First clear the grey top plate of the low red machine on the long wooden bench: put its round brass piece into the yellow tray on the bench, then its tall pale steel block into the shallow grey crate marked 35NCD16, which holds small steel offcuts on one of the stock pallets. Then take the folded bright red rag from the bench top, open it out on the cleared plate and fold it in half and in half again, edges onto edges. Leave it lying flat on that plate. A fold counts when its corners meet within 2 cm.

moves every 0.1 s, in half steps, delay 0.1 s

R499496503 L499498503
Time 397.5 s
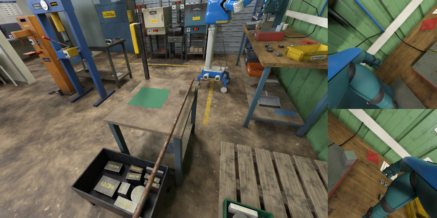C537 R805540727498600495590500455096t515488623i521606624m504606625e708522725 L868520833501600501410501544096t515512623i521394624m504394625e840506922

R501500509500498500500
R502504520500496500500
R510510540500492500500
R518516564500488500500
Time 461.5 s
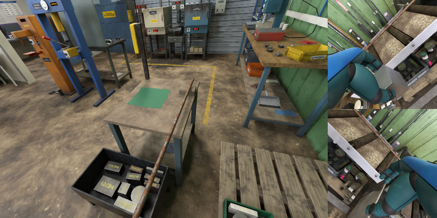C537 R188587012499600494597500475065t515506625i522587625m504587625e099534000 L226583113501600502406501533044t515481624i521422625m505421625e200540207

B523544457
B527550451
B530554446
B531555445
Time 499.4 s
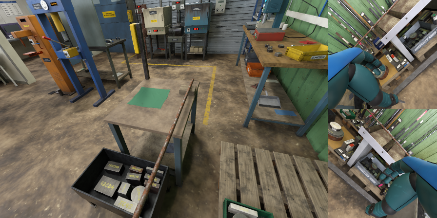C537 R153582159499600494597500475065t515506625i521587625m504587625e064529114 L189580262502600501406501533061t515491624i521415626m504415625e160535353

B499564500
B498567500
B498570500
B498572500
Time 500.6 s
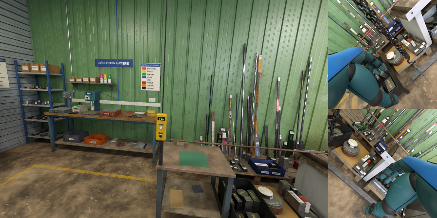C510 R910622390506600500502500600065t515506625i522587625m504587625e976568313 L802620402498600501489501401061t515491624i521415626m504415625e722575353

B498576499
B498574499
B499572500
B499570500
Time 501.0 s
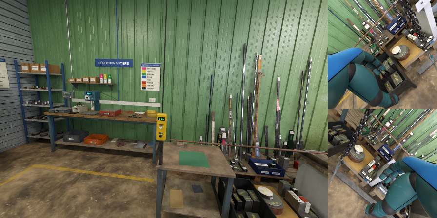C510 R878622394506600500502500600065t515506625i522587625m504587625e944568316 L770620406499600501489501401061t515491624i521415626m504415625e690575357

B498567500
B498565500
B499562500
B499559500
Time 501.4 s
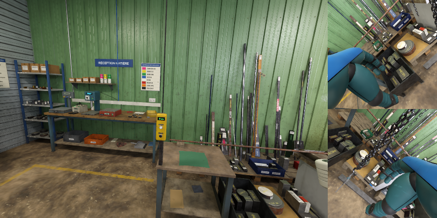C510 R850621397506600500502500600065t515506625i522587625m504587625e916568320 L742620409499600501489501401061t515491624i521415626m504415625e661575360

B499554500
B499551500
B499547500
B499542500
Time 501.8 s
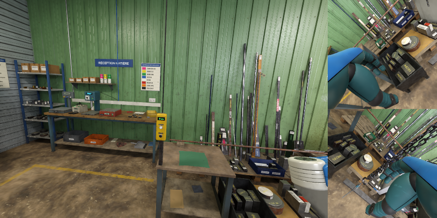C510 R827621399506600500502500600065t515506625i522587625m504587625e892568322 L719620412499600501489501401061t515491624i521415626m504415625e638575363

B499538500
B499533500
B499528500
B500523500
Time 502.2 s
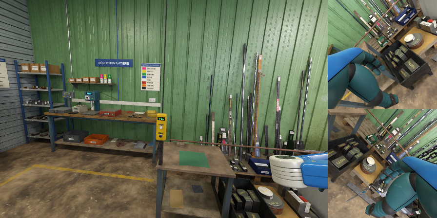C510 R812621401506600500502500600065t515506625i522587625m504587625e876568324 L704620413499600501489501401061t515491624i521415626m504415625e622575365

B500517500
B500512500
B500507500
B500504500
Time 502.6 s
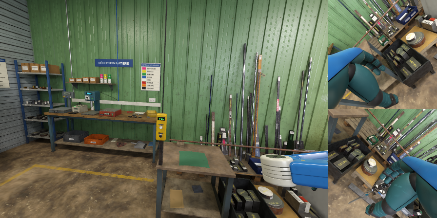C510 R805621402506600500502500600065t515506625i522587625m504587625e868568325 L697620414499600501489501401061t515491624i521415626m504415625e614575366

B501505500
B504510500
B506517500
B509524500
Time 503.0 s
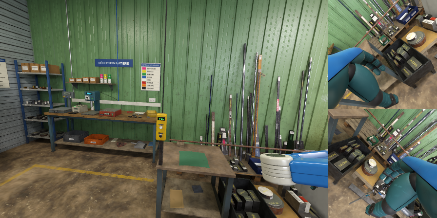C510 R804622403506600500502499600065t515506625i521587625m504587625e866568326 L696620415498600502489501401061t515491624i521415626m504415625e611575367

B511530500
B513536500
B514541500
B517546500
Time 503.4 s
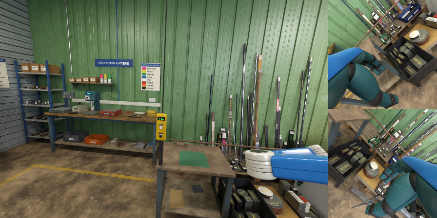C510 R791622410506600500502500600065t515506625i522587625m504587625e854569333 L683620422498600501489501401061t515491624i521415626m504415625e599574372

B519551500
B520556500
B521559500
B523563500
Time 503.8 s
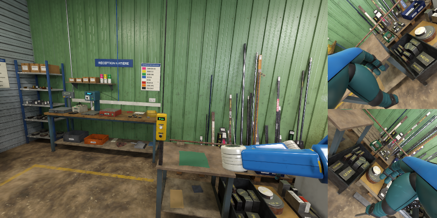C510 R770622421506600500502500600065t515506625i522587625m504587625e834568343 L662620433498600501489501401061t515491624i521415626m504415625e580575382

B524565500
B525569500
B525570500
B525570500
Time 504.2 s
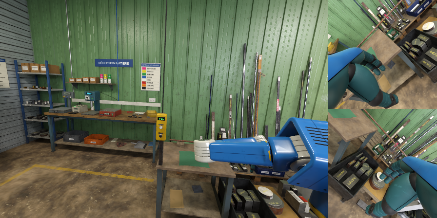C510 R743622434506600500502500600065t515506625i522587625m504587625e808568356 L635620446498600501489501401061t515491624i521415626m504415625e554575396

B526571500
B525570500
B525570500
B524569500
